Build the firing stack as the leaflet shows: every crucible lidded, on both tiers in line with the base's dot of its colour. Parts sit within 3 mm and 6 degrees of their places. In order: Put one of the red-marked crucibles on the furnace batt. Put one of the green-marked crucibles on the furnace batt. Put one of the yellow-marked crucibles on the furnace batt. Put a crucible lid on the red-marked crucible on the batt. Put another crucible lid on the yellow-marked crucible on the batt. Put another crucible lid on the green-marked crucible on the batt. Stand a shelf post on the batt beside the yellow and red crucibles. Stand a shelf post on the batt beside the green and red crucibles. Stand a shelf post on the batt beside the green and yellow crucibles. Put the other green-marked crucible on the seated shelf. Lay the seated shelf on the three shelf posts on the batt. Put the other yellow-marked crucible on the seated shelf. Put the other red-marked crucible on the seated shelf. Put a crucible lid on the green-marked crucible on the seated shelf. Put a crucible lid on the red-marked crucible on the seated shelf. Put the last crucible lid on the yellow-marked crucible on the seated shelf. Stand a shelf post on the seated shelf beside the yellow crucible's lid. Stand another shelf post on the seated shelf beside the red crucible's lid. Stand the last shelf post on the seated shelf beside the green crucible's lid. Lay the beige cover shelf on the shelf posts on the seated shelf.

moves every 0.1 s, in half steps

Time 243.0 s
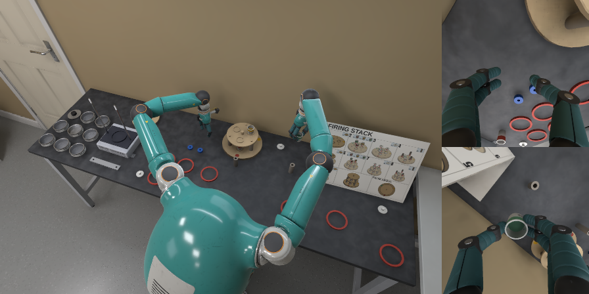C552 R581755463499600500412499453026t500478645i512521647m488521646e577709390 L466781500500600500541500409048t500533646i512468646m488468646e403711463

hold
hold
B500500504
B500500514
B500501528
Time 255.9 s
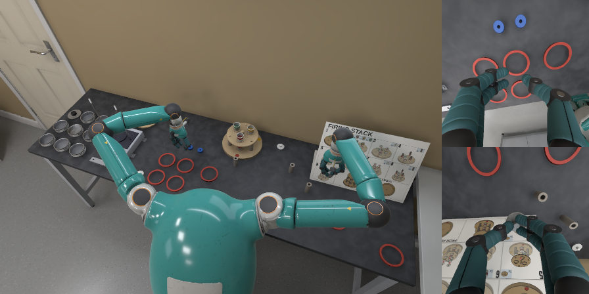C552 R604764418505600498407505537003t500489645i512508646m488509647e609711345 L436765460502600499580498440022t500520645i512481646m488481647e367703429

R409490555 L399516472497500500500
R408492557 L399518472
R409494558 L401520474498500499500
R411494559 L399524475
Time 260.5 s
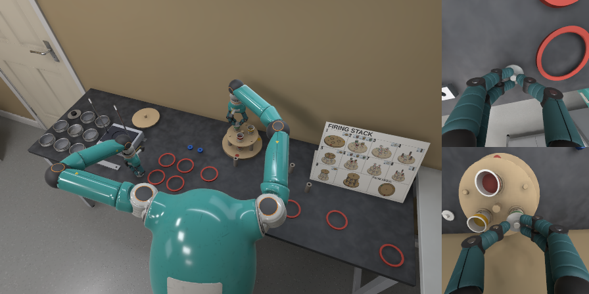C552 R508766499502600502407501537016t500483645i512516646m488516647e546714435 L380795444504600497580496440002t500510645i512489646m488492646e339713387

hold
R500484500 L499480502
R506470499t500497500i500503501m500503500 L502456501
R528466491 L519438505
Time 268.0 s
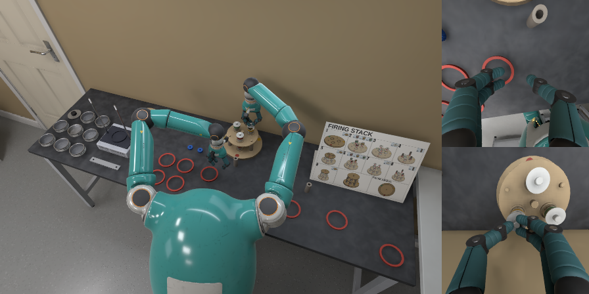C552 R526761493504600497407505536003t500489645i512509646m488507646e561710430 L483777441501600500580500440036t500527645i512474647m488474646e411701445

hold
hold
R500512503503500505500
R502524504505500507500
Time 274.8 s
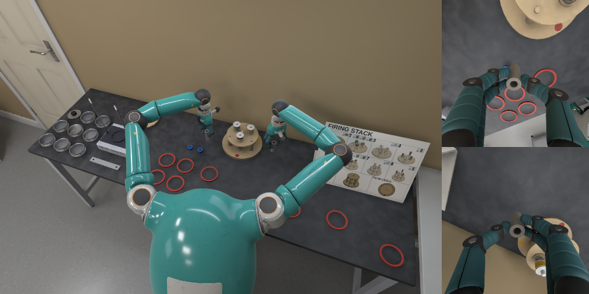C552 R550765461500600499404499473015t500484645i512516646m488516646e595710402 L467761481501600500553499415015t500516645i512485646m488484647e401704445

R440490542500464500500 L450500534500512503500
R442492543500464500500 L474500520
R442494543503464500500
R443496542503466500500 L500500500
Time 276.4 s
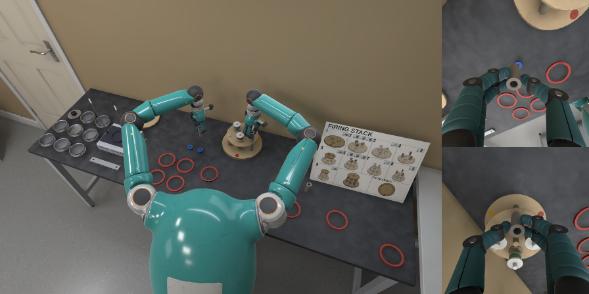C552 R527766478501600498429499430015t500484645i512516646m488516646e575713423 L460761485500600500549500413015t500516645i512485646m488484647e398705445

R500510500
R500506500
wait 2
Rt500504499i500497499m500497500
R500504500t500501500i500499500m500499500
Rt500499500i500501500m500501500
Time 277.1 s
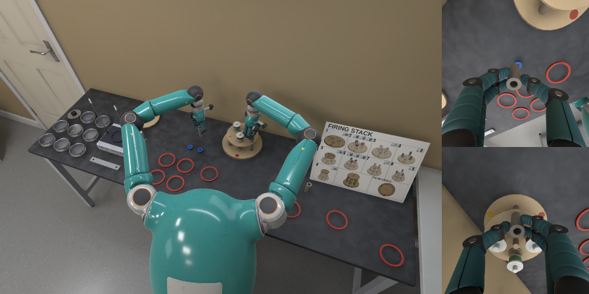C552 R527768478501600498429499430016t500484646i512516647m488516646e575714423 L460761485500600500549500413015t500516645i512485646m488484647e398705445

Rt500498500i500502500m500502500
Rt500497500i500504500m500504500
Rt500496500i500505500m500505500
Rt500495500
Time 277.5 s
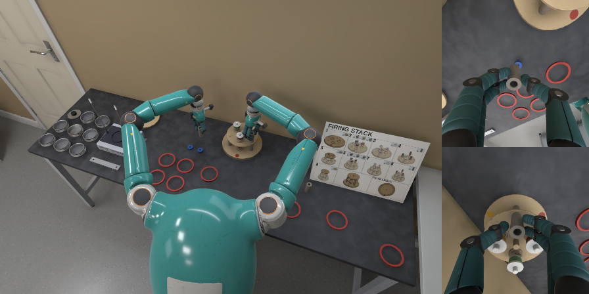C552 R527768478501600498429499430024t500480646i512520647m488521646e575714423 L460761485500600500549500413015t500516645i512485646m488484647e398705445

Rm500502500
R500494500 L504500501
R500470500 L527500501
R504444495t500496500i500504500m500504500 L556500504
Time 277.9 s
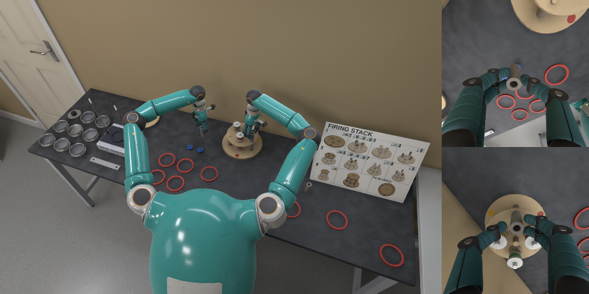C552 R527764478501600498429499430028t500477646i512522647m488522646e575713423 L464761486500600500549500413015t500516645i512485646m488484647e400705445

R526448475 L583498505
R551464453 L601498505
R568482434e567482439 L609500506
R575494427i500501500 L606502506500500500500
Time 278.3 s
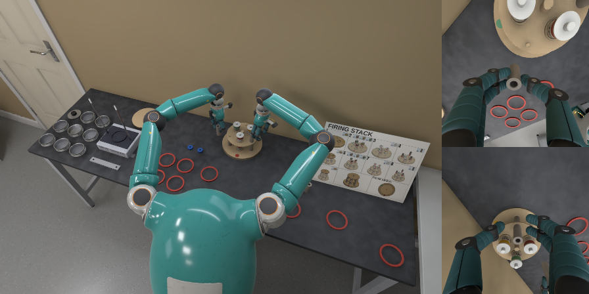C552 R538757467501600499429500430035t500473646i512525647m488526647e584709415 L486761487499600499549500413015t500516645i512485646m488484647e421707447

R574500424 L587500504i500503499m500505498
R576504425 L564500503
R576508425500500500500 L533500504
R574510424 L510500500
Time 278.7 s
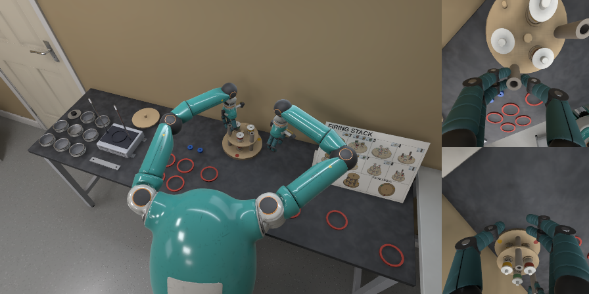C552 R555758450501600500429500430036t500473646i512526647m488526647e599709396 L498761488499600499549499413015t500516645i512484646m488485646e437709445

R573514425 Lt500496498m500503499
R575520427 Lt500497499i500503500
R575524427
R573526428500500500500 Lt500496499
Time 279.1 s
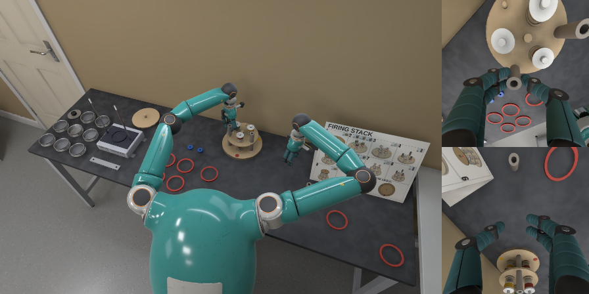C552 R571763434501600499429500430036t500473646i512526647m488526647e608710373 L498761487500600499549500413016t500517645i512484647m488485646e437709445

R572532430
R569540430
R562550437
R553556448500500500500
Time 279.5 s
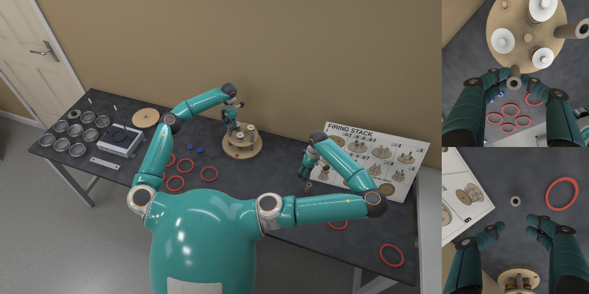C552 R585772419500600500429500430036t500473646i512526647m488526647e609709351 L498761487500600499549500413015t500517645i512484647m488485646e437709445

R537558463e497502453
R522550479
R509530492
hold
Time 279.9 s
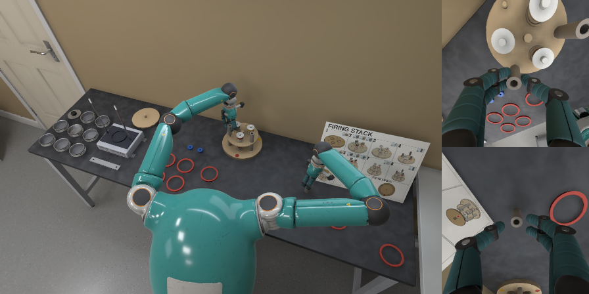C552 R589781415500600500429500430036t500473646i512526647m488526647e609709345 L498761487500600499549500413015t500517645i512484647m488485646e437709445

hold
hold
R499518502502500501500t500502500i500499500m500499500 L500508500504500495500
R499534502t500505498i500496499m500497499 L498516499506500492500
R497536500t500501500i500499500m500499500 L497516497
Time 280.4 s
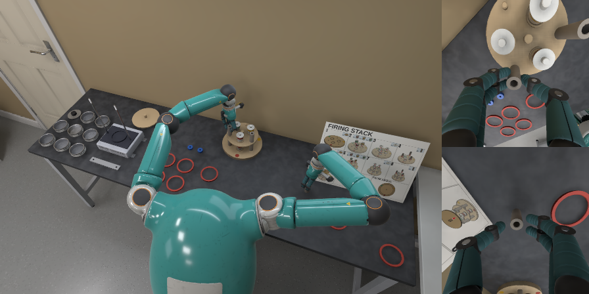C552 R589785415500600500429500430033t500475645i512525647m488525646e609709345 L497763487502600502549500413015t500517645i512484647m488485646e433709446

R498530499t500504499i500497499m500497499 L500514497501500498500
R500518500t500501501i500498501m500498501 L501512498
R500506500t500501500i500498500m500499500 L500510500
Rt500504499i500496499m500496499 L500506500
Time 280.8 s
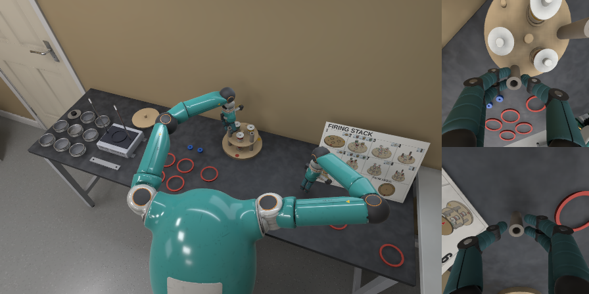C552 R589789415500600500429500430028t500477645i512522647m488523646e609710346 L497766487503600502549501413015t500517645i512484647m488485646e432710447

Rt500500501i500499500m500499500
Rt500499500 L500500500
Rt500498501 Li500503499m500502500
Rt500504500i500496500m500497500 Lt500497499m500501500
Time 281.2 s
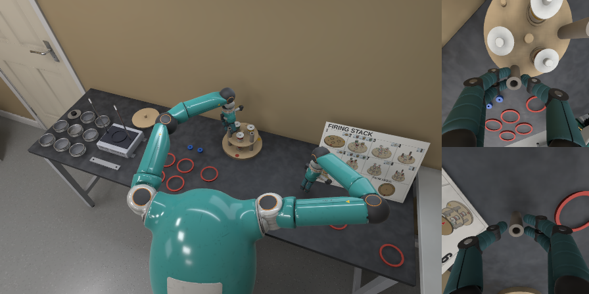C552 R589789415500600500429500430027t500478645i512521647m488522646e609710346 L497766487503600502549501413016t500517645i512484647m488484647e432710447

R500502500i500495500m500495500 L500502500t500499500i500501500m500501500
Rt500505500i500495500 Lt500501500i500499500m500500499
R500502500t500505500i500495500m500496500 Lt500502500i500498500m500498500
Ri500496500m500496500 Lt500504500i500496500m500496500
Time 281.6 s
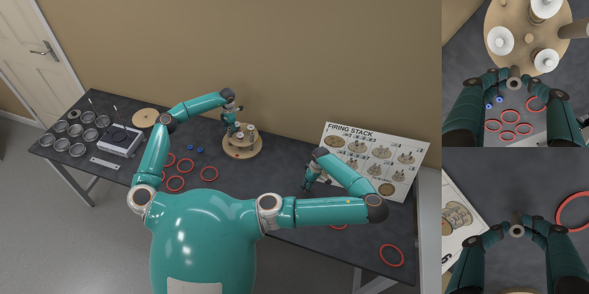C552 R589789415500600500429500430016t500483646i512516647m488517646e609710346 L497766487503600502549501413019t500518645i512483647m488483646e432710447

Rt500501500i500499500m500499500 Lt500505500i500495500m500495500
Rt500504498i500497499m500498499 Li500495500
Rt500505497i500497498
Rt500506498i500495498m500496499 Li500499499
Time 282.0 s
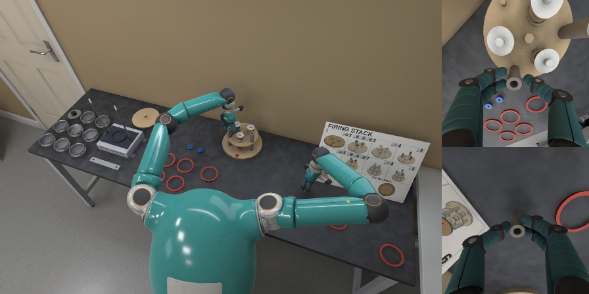C552 R589789415500600500429500430014t500485645i512515646m488516646e609710346 L497766487503600502549501413028t500523646i512478647m488479646e432710447

R500496500m500495499 L500496500
R500478500 L500470500
R500458500499502502500 L494444498t500499500i500501500
R502440501499514502500 L469446488m500501500e467460494
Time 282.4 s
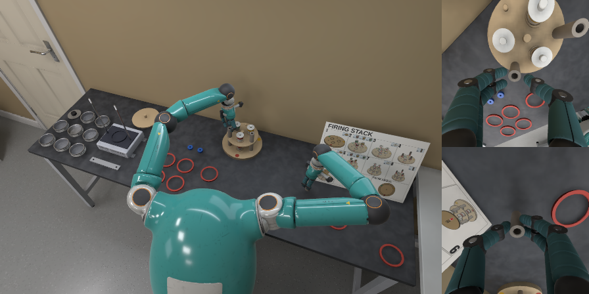C552 R589783415499600500428499431014t500485645i512515646m488516647e609709345 L496759487503600503549501413027t500523646i512479646m488479646e432708446

R502426504500526500500 L437466480
R502418510498532499500 L415482472
R507418516498532499500 L403492468499500502500
R512438523500528500500 L401498466
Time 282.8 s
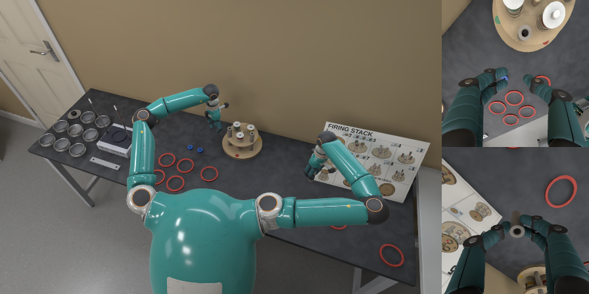C552 R590766418500600500414500450014t500485645i512515646m488516647e609709345 L477755480503600503549501413026t500522645i512479647m488479646e412701446

R513462526500522500500 L402500465
R507482516 L402500465
L400502465496500502500e404496469
R500500500 L400504465e409496463
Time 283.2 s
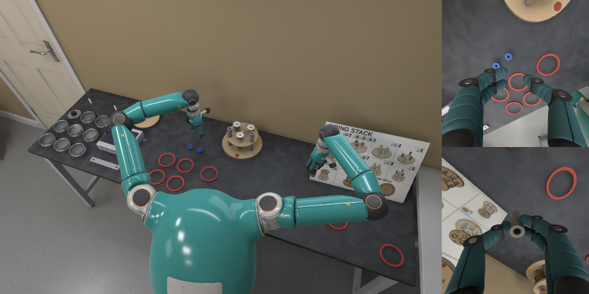C552 R592762421500600500410500456014t500485645i512515646m488516647e609709348 L455755473502600502549501413026t500522645i512479647m488479646e390700440

L401504466
L401508466
L401512466497500503500
L401514466
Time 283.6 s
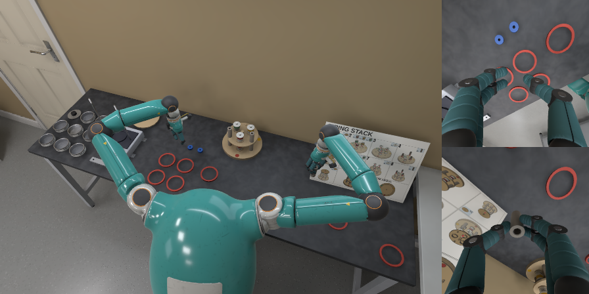C552 R592762421500600500410500456014t500485645i512515646m488516647e609709348 L434758465501600502549501413026t500522645i512479647m488479646e370702430

L403516468
R500500500500502500500 L404522466e429514432
L406526467e439510430
L411532470497500503500
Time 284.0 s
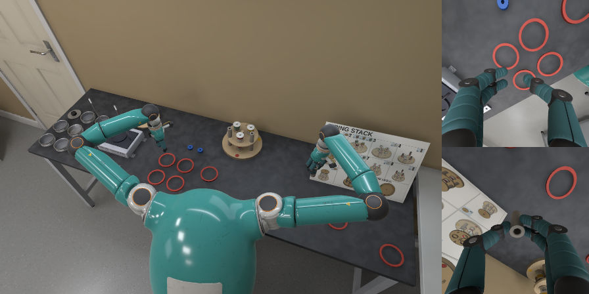C552 R592762421500600500410500456014t500485645i512515646m488516647e609709348 L413763458501600501549501413026t500522645i512479647m488479646e354705415

L422540473
L444544480
L464542487
L482526493
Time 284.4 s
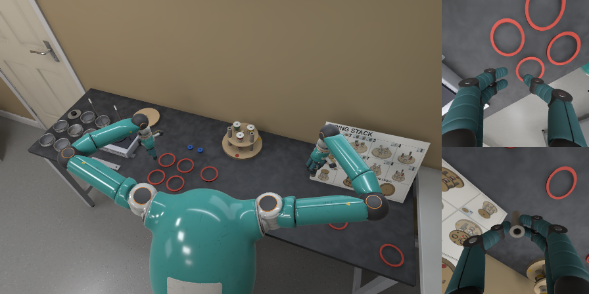C552 R592762421500600500410500456014t500485645i512515646m488516647e609709348 L402772454500600500549500413026t500522645i512479647m488479646e346709405

hold
hold
hold
B500501500
B501504502
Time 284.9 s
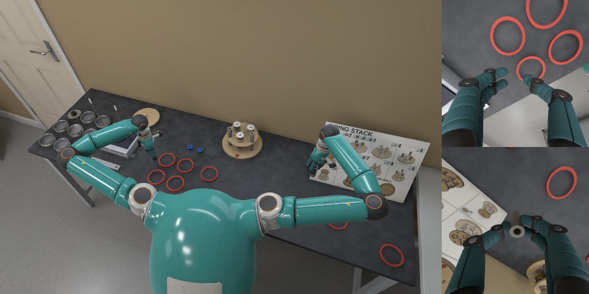C552 R592762421500600500410500456014t500485645i512515646m488516647e609709348 L401772454500600500549500413026t500522645i512479647m488479646e346709404

B503509505
B505515508
B506519511
B507523513
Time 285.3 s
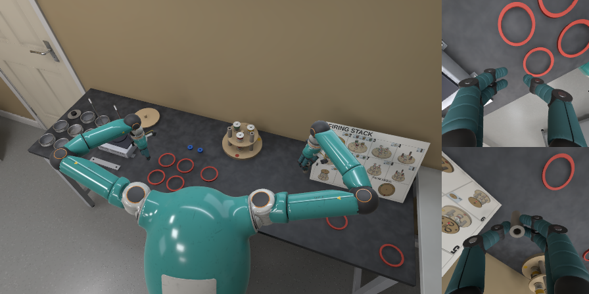C552 R583762427500600500411500454014t500485645i512515646m488516647e603709354 L391772455500600500551500414026t500522645i512479647m488479646e339709404

B508527515
B509530516
B510532518
B511535519
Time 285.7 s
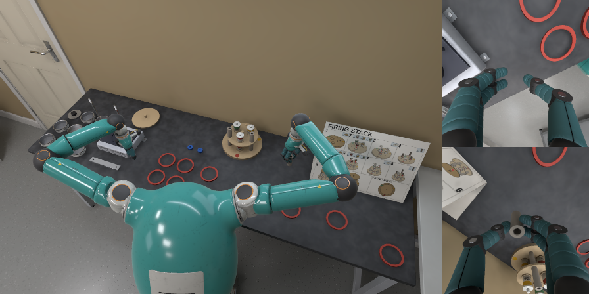C552 R565762438500600500414500449014t500485645i512515646m488516647e590709366 L373772456500600500556500417026t500522645i512479647m488479646e323709403

B511536520
B511537521
Ri500497499m500495498 B511537521
B511536520
